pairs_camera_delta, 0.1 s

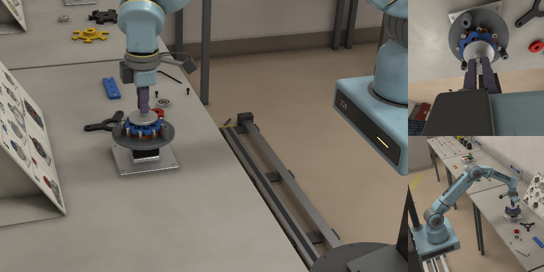R -120 -60 1348, -2 87 49, -32 -47 82, 10. Base. Camera 743, 2 -87 -49

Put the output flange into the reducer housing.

position x=+0 y=+2 z=+1 grip=-4 | base forward=+0 left=+0 turn_left=+0.0
